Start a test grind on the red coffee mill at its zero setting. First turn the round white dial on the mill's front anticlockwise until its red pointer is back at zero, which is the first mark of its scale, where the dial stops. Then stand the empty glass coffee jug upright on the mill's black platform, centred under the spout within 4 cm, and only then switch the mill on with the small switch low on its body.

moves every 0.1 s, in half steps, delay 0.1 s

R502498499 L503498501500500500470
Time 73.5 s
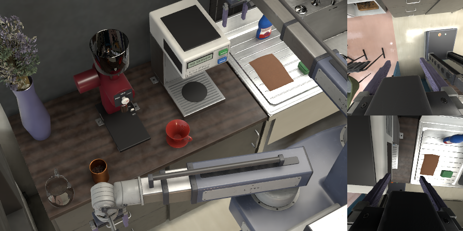C556 R559865615500600500588500547080e571802593 L451865391500600500588500547080e476802395

R508498487 L498498513504502505500
R520498466 L495496534508506510500
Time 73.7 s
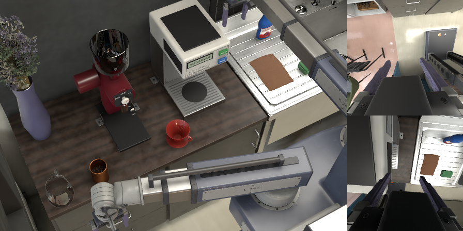C556 R560865615500600500588500547080e571802593 L451865391500600500588500547080e476802395

R533498442 L493494558512512517500
R543498423 L489490578517516524500
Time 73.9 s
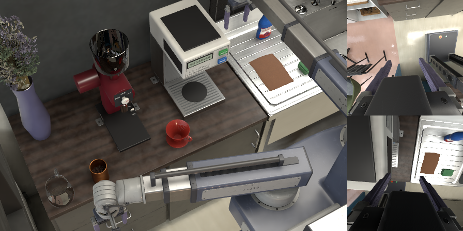C556 R562865611500600500588500547080e573802590 L450865395496600503589502545070e477802396

R548498413 L487486589520518527500
R549498411 L484482594523518528500
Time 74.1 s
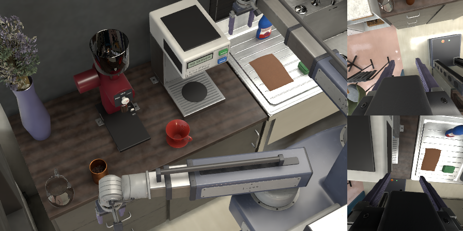C556 R568865600500600500588500547080e580802578 L448863406485598512592509538050e482802401

R548498413 L484476594523518528500
R547498411 L482472595523518528500
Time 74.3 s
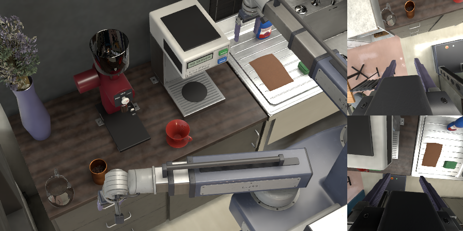C556 R571865593500600500588500547080e582802573 L447862414479596519593514534050e484802403

R549498411 L483468597523518528500
R548498413 L483464597522518526500
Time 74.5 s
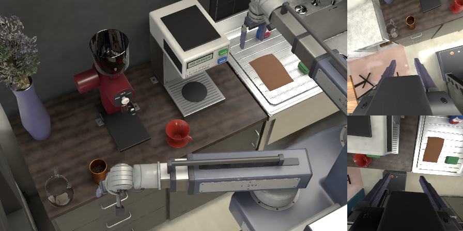C556 R577865581500600501588500547080e589802559 L444859426469590530593522528050e489802408

R549498411 L484460601523518528500
R547498411 L484456601523518528500
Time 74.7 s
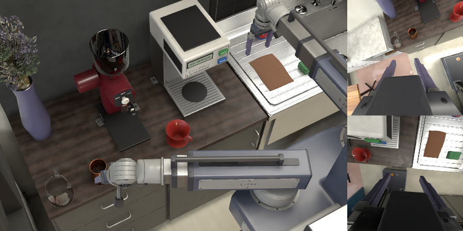C556 R582865572500600500588500547080e595802550 L442855436463584539592529524050e491802412

R547498411 L488452599523518528500
R548498413 L490450599521518529500
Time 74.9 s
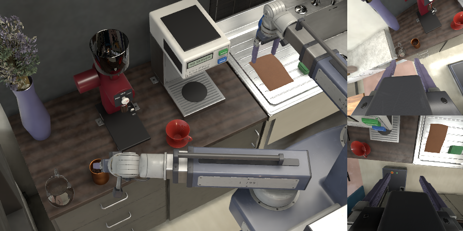C556 R587865563500600501588500547080e599802541 L441850446458577547591537521050e492802416

R547498416 L491446603521518529500
R541498424 L494442604521518529500
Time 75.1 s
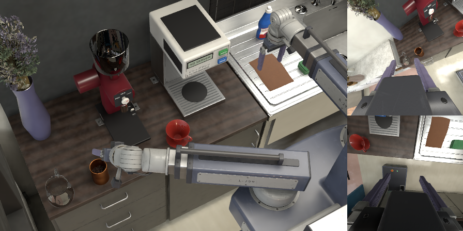C556 R591864556500600501588500547080e602802536 L440847454454571553589543519050e493802418

R535498437 L498440604521518529500
R527500450 L503436605521518531500
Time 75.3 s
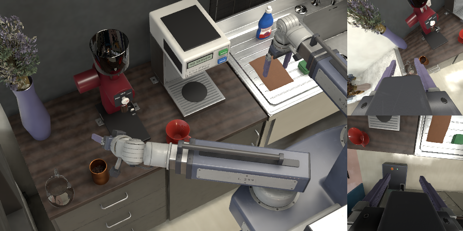C556 R595864548500600501588500547080e606802528 L440841465451563561585550516050e494802422

R518500468 L507434604521516531500
L510434600521514529500
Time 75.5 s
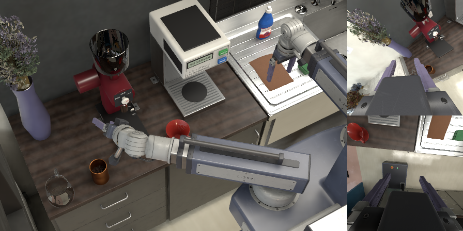C556 R598864544500600500588500547080e609802522 L440835476449553568580558515050e496802427

L514432601519514529500
L517432598519514529500
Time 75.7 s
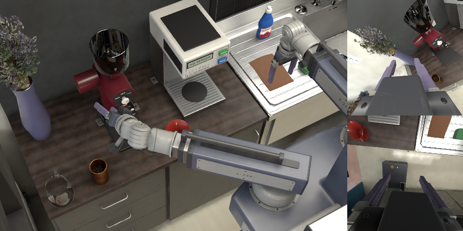C556 R598865543500600500588500547080e610802521 L441827488447540575573566516050e498802434

L522432600519514529500
L526432597519512529500
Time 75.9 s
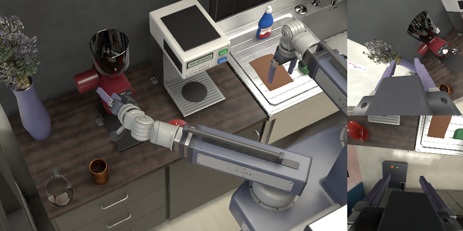C556 R598865543500600500588500547080e610802521 L443822496447532579568571517050e499802437

L530432598519512529500
L534434596518510528500
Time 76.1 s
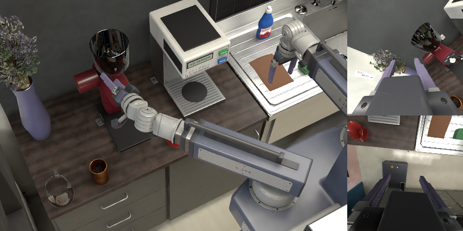C556 R598865543500600500588500547080e610802521 L446814509448519583560578519050e501802446

L535438594518510528500
L536442589516508526500
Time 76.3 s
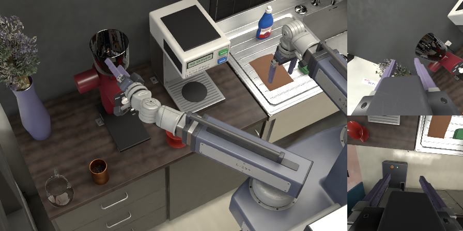C556 R598865543500600500588500547080e610802521 L450808519450510586553582522050e503802452

L532450578514506523500
L527460565510504518500
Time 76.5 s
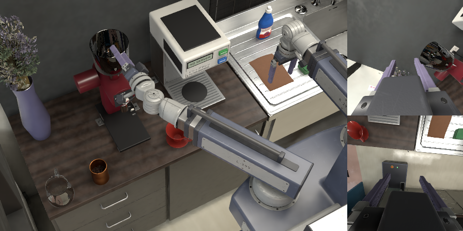C556 R598865543500600500588500547080e610802521 L452804525451503587547585524050e503802456

L519474542508504510500
L508486518504502505500
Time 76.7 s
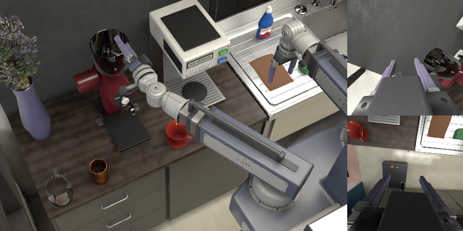C556 R598865543500600500588500547080e610802521 L455801531452498588543586526050e505802461

hold
hold
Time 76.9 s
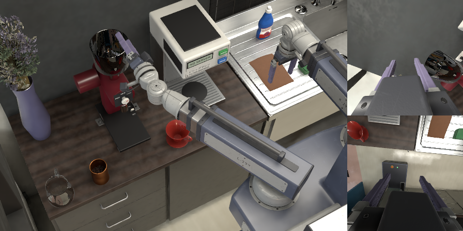C556 R598865543500600500588500547080e610802521 L455800533452496588542587527050e505802463

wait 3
R500502500 L500502500
R500508500e500510500 L500508500e500510500
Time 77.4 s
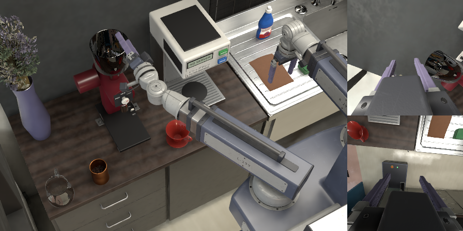C556 R598865543500600500588500547080e610802521 L455800533452496588542587527050e505802463

R500516500e500518500 L500516500e500518500
R502524499e500526500 L501524502e500526500
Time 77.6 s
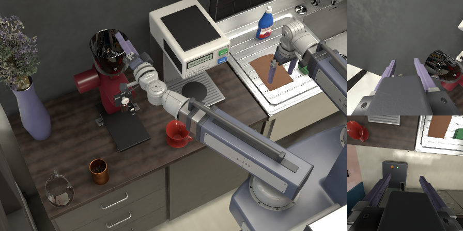C556 R598865543500600500588500547080e610803521 L455801532452496588542587527050e505803463

R502530499e500532500 L503530501e500532500
R500538500e501538502 L502538499e500538500
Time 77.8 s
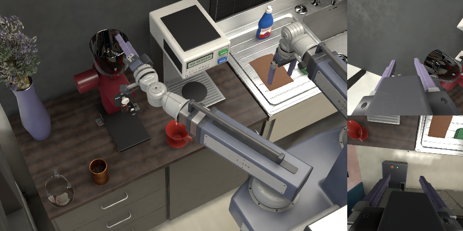C556 R598868543500600500588500547080e610805521 L455803533452496588542587527050e505805463

R500544500e499542503 L500542500e500542500
R500550500e501546502 L500550500e500546500
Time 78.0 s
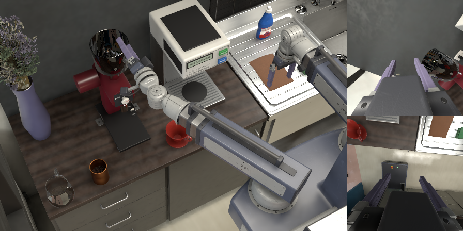C556 R598873543500600500588500547080e610811521 L455808532452496588542587527050e505811463

R500554500e501546502 L500554500e500546500
R501558502e501546502 L502558499e500546500
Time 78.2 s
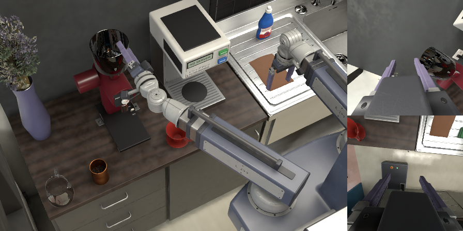C556 R598877543500600500588500547080e610814521 L455812533452497588542587527050e505814463

R500558500e501546502 L500554500e500546500
R502558499e500546500 L500552500e500546500
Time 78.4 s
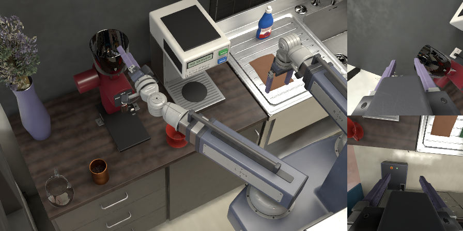C556 R598883543500600500588500547080e610821521 L455819532452498588543587525050e505821463

R502560499e500546500 L500552500e500546500
R500558500e501546502 L502550499e500546500
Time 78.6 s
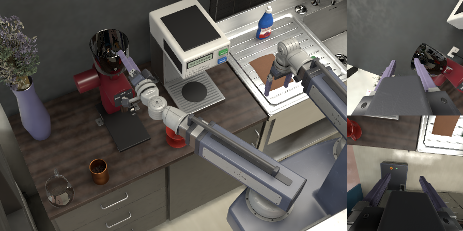C556 R598888543500600500588500547080e610826521 L455824533452498588543587525050e505826463

R500556500e499546503 L503548501e500546500
R500560500e499546503 L501552502e500546500
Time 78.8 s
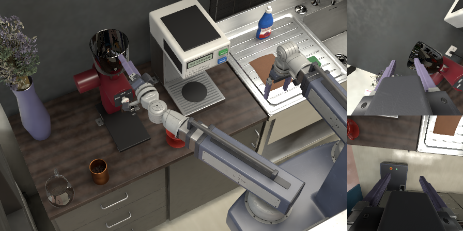C556 R598892543500600500588500547080e610829521 L455828532452498588543587525050e505829463

R501560502e501546502 L500552500e500546500
R500560500e501546502 L500550500e500546500
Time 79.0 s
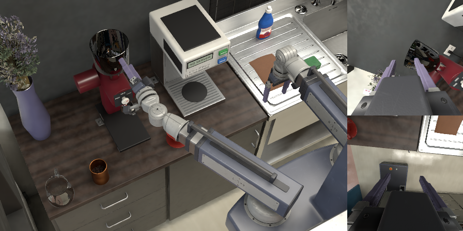C556 R598897543500600500588500547080e610834521 L455833533452498588543587525050e505834463

R500556500e500546500 L500546500e500546500
R500558500e500546500 L500548500e500546500
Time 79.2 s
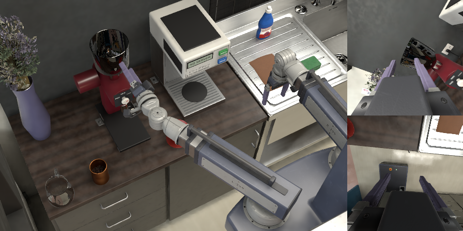C556 R598903543500600500588500547080e610841521 L455839533452498588543587525050e505841463

R500558500e501546502 L502550499e500546500
R502560499e500546500 L502552499e500546500
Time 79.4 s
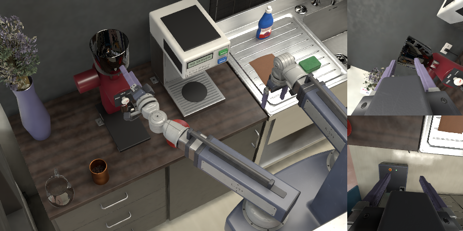C556 R598908543500600500588500547080e610846521 L455844533452498588543587525050e505846463

R502560499e500546500 L500552500e500546500
R500558500e501546502 L500548500e500546500
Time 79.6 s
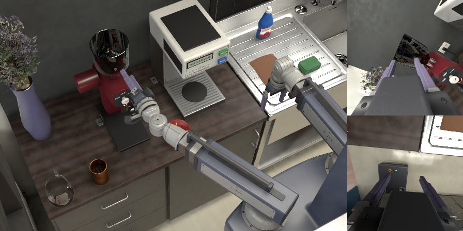C556 R598913543500600500588500547080e610851521 L455849532452498588543587525050e505851463

R500558500e499546503 L500548500e500546500
R500558500e501546502 L500550500e500546500
